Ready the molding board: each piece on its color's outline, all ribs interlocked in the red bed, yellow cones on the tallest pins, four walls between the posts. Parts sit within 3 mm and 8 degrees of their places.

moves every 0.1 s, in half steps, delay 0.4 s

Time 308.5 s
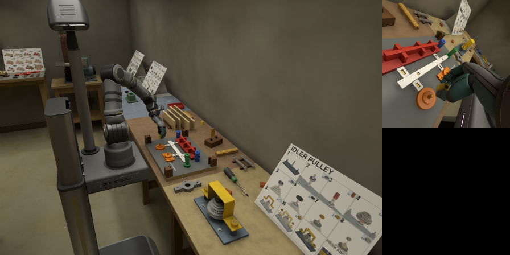C525 R460669571500600500557500418017t513523604i518552606m503554605e412575538

hold
hold
R501500497501500497500
R501500497502500496500
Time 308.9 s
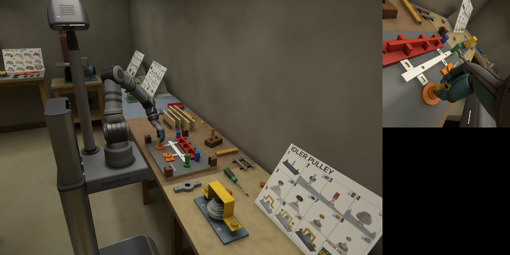C525 R459676572499600500557500418017t513523604i518552606m503554605e410577542

R501502497501500494500
R502506499501500494500
R502510499
R502512499
R502514499
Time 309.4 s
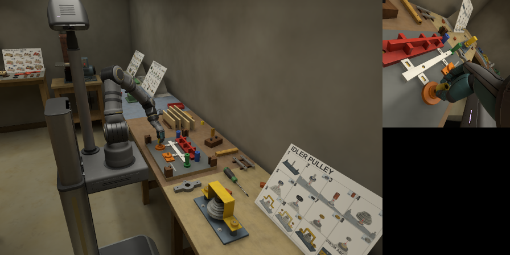C525 R458676572500600500557500418017t513523604i518552606m503554605e410577542

R502514499
R502514499
R502514499
hold
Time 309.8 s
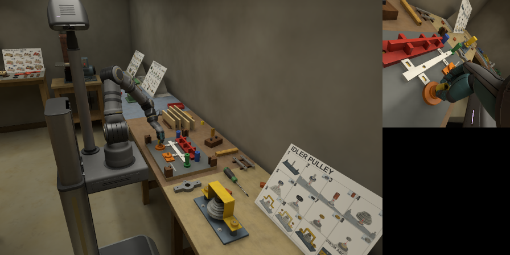C525 R458677572503600500557499418017t513523604i518552606m503554605e409578543

hold
hold
hold
hold
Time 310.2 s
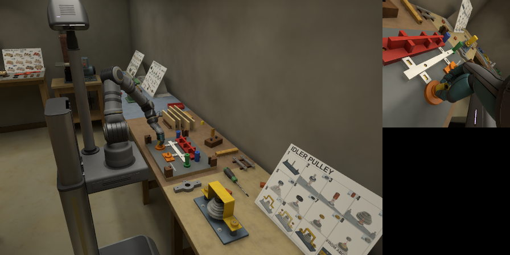C525 R458679572503600500557499418017t513523604i518552606m503554605e409579545

Rt500503499m500498499
Rt500501500i500499500m500499500
Rt500499500i500501500m500501500
Rt500499500i500502500m500502500
Rt500498500i500503500m500502500
Rt500497500i500503500m500503500
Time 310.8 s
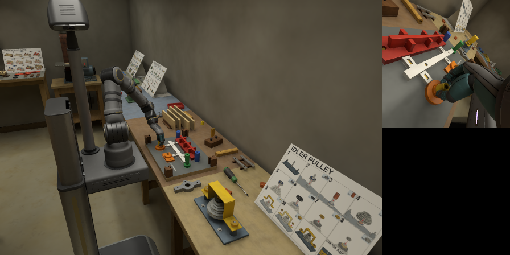C525 R458680572503600501557499418017t513523604i518552606m503554605e409579545

Rt500494500i500507500m500506500
Rt500491500i500512500m500510500
Rt500493500
Ri499506500
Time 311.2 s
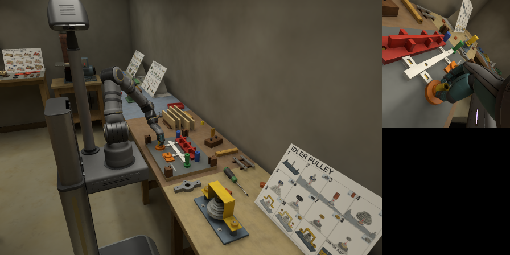C525 R458680572503600501557499418020t513521605i518554606m503555605e409579545

hold
hold
R502498499
R502488499
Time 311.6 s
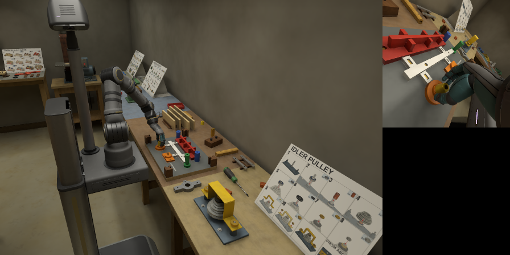C525 R458680572503600501557499418037t513514605i518564606m503564606e409579545

R502476499
R503458498m501500500
R503444498
R503432498
R502426499
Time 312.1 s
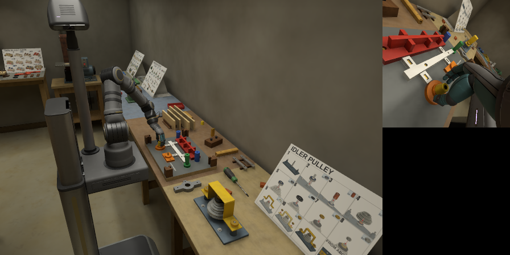C525 R458680572503600500557499418041t513512605i518566606m503566606e409579545

R500430500
R502438499
R502458499
hold
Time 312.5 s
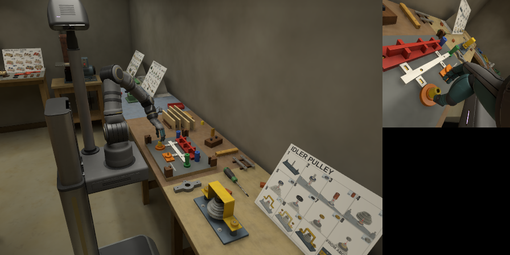C525 R458671572503600501557499418041t513512605i518566606m504566606e410576539

hold
hold
hold
hold
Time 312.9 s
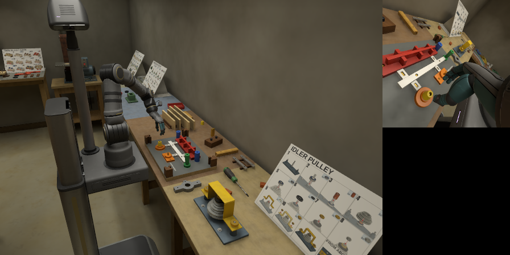C525 R458662572503600501557499418041t513512605i518566606m504566606e413573532

B500505500
B501514500
B501524500
B501534500
B501544499
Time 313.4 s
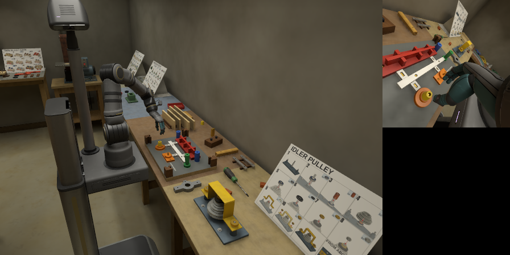C525 R458662572503600501557499418041t513512605i518566606m504566606e413572532

B502552499
B503559499
B503565500
B503570499
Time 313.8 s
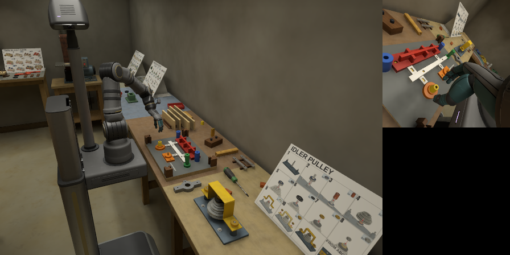C525 R454662581503600501557499418041t513512605i518566606m504566606e410572540

B503573499
B503574499
B502573499
B502571499
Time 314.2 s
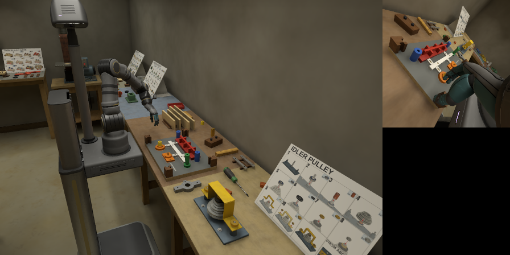C525 R445662604503600501557499418041t513512605i518566606m504566606e401572561

B503568499
B503564500
B502557500
B502550499
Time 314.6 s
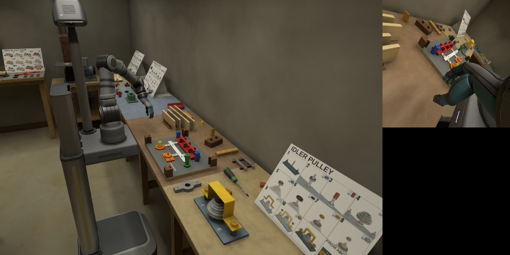C525 R434662632503600500557499418041t513512605i518566606m504566606e390572588

B502541499
B501532500
B501521500
B500511500
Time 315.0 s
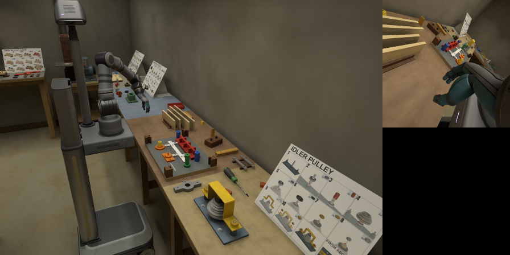C525 R425662653503600500557499418041t513512605i518566606m504566606e380572613

hold
hold
hold
hold
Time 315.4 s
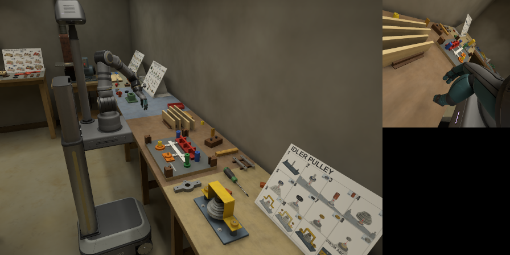C525 R420662666503600500556499417041t513512605i518566606m504566606e375572625

R513500501500496500500
R526500499500490500500
R546500500500482500500
R562500501500476500500t500501500
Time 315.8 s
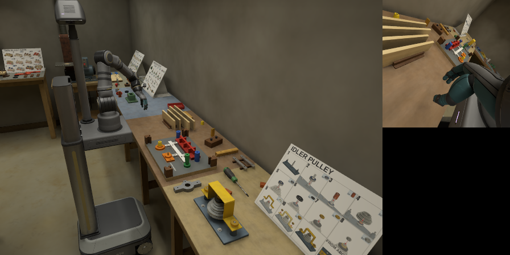C525 R420662666503600501556499417041t513512605i518566606m504566606e374572626

R580498503500468500500
R594498503498462501500
R606496503498456501500
R612496504500454500500i500499500m500499500
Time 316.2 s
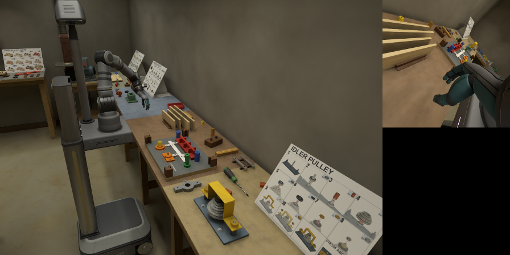C525 R424662666503600500561499421041t513512605i518566606m504566606e375572626

R614496504500452500500
R616496503500452500500
R616496503500452500500
R616496503500452500500
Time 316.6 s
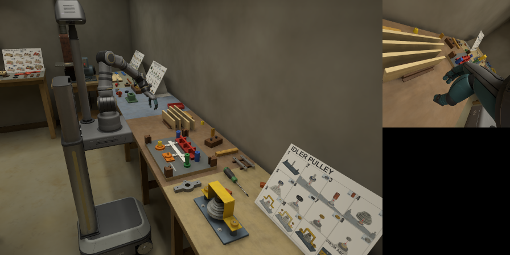C525 R436662667502600500574499432040t513513605i517566606m504566606e377573628

R615496506502452499500
R615498506501452497500t500501500
R615498506501452497500
R615498506499452498500
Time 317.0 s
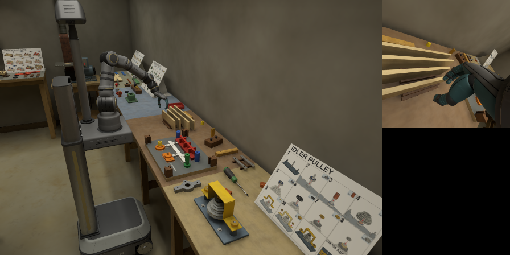C525 R456661667501600500590499456039t513513605i517565606m504565606e381574631

R617498505500452500500
R617498505500454500500t500501500i500499500m500499500
R617498505500454500500
R617498505502452499500
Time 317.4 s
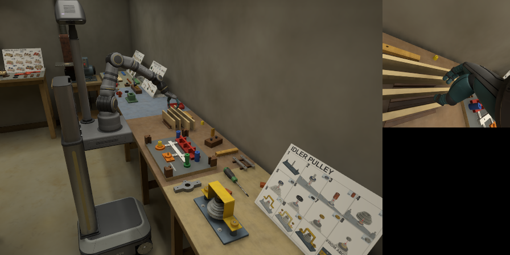C525 R473661668501600500598499480039t513513605i517565606m504565606e388576634

R615498506502452499500
R613498503503452501500
R602504503503456501500
R589512502503460501500
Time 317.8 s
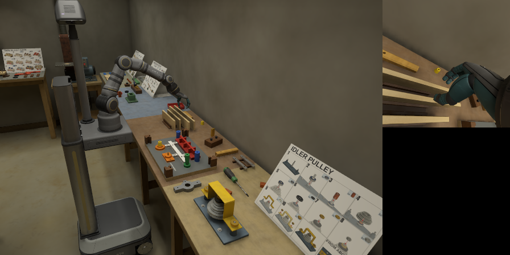C525 R491661669500600499600500505037t513514605i517564606m504564606e400580635

R572522502503468501500
R559530501502478499500
R547540502
R539548505
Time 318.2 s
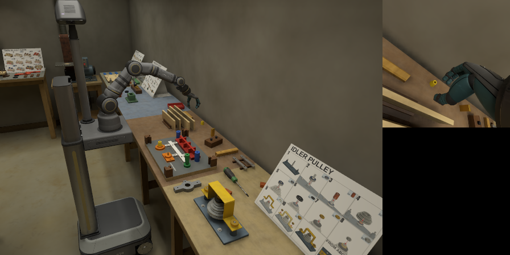C525 R508661670500600498596500529037t513514605i517564606m504564606e416587630

R532556505
R527562504
R523564501
R520562501
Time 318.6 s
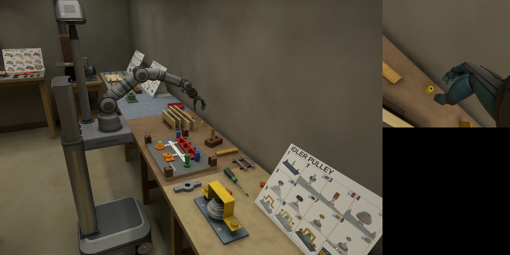C525 R517666670500600499591500540037t513514605i517564606m504564606e426595627

R517552500
R513542501
R509526499
R504514499
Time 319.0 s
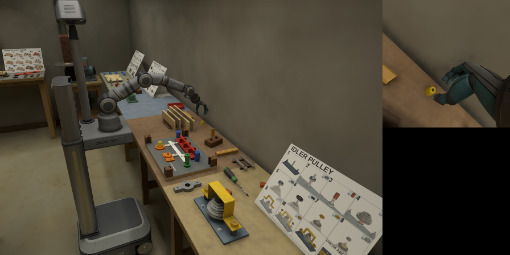C525 R522676671500600499591500541037t513514605i517564606m504564606e431603628

hold
hold
hold
hold
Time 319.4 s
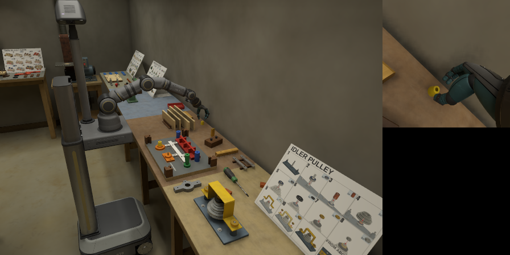C525 R524682671500600499591500541037t513514605i517564606m504564606e433609629

hold
R499498498
hold
hold
R500498500
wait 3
R500508500
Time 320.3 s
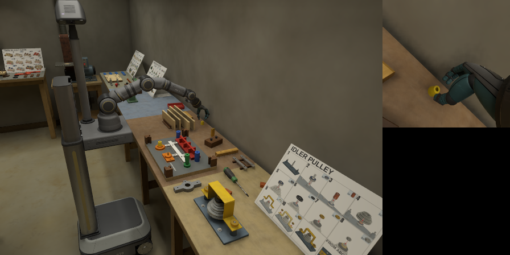C525 R524682671501600499591500541037t513514605i517564606m504564606e434609629

R501516502
R501526502
R501530502
R501530502
R501530502
R500528500
